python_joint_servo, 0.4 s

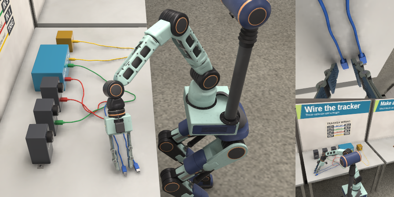R joints -20 26 21 97 28 47 -81, 397 443 890, -12 53 -84, -98 -21 1, 36. Torso joints 191. Base. Camera 365 1360 1988, -4 -76 -65, -100 4 2
arm.servo_j([-0.351, 0.454, 0.372, 1.690, 0.486, 0.825, -1.413])
arm.gripper.move(0.036)
torso.move(0.191)
base.move(0.000, 0.000, 0.000)

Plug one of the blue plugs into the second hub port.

arm.servo_j([-0.352, 0.458, 0.373, 1.694, 0.486, 0.815, -1.415])
